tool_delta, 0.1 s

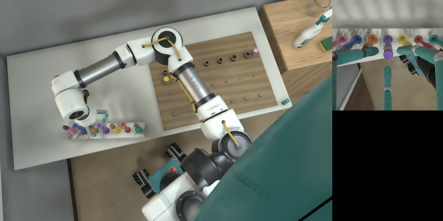R -293 1020 212, 0 100 1, 88 0 -47, 39, tips 0 -26 199, 22 13 199, -23 13 199. Base. Camera 1212, 0 97 26, 100 0 0

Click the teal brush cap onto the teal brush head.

R504502490500500500501t500500500i500500500m500500500 B500500500
